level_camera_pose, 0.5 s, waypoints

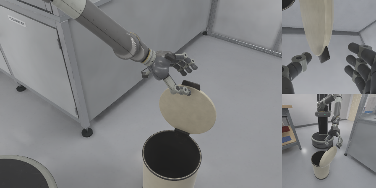R 175 583 756, 81 59 7, 15 -31 94, 80, tips 0 -52 176, 30 51 178, 0 51 178, -30 51 178. Camera 1203, 0 65 76, 100 1 0
R544646439581559507515469594080t500500500i500500500m500500500r500500500

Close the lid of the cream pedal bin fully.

R546651429581558507520461590063t500513499i500492500m500492500r500492500
